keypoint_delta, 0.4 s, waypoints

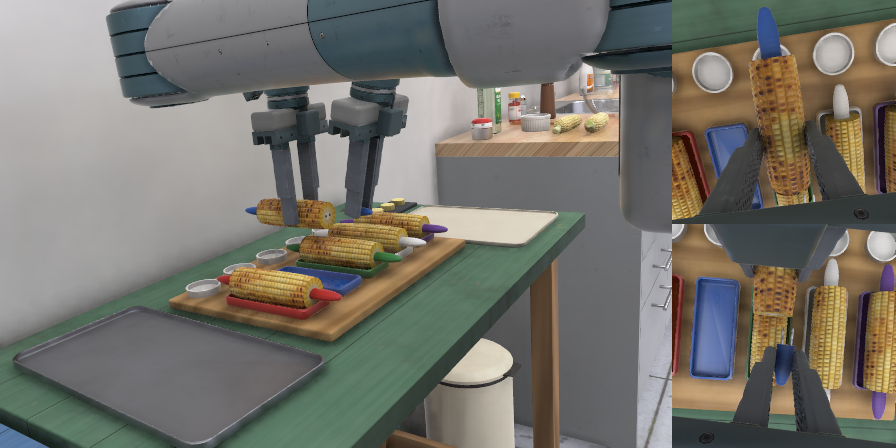R 13 209 899, -20 97 17, 62 -1 78, 18. L -77 220 944, 0 100 0, 57 0 82, 44. Base. Camera 321, -3 25 97, 99 10 0

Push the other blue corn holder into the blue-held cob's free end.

R494501495508500511484500484 L500499500494500493506500509 B500500500
